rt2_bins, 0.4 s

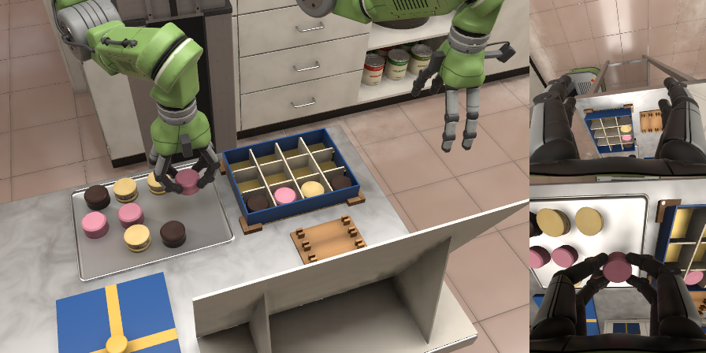R 410 -60 964, 0 -1 -100, -5 100 -1, 23, tips 19 -20 145, 18 19 145, -18 19 146, -18 -20 145. L 447 400 1035, 0 0 -100, 99 -13 0, 126, tips 19 73 147, 18 -74 146, -18 -74 146, -18 74 146. Base. Camera 1014 -100 1630, -64 19 -75, 28 96 1

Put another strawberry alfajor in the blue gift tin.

0 125 192 125 128 128 128 240 128 128 128 128 128 128 128 128 128 128 128 128 128 128 128 128 128 128 0 128 128 128 128 128 128 128 128 128 128 128 128 128 128 128
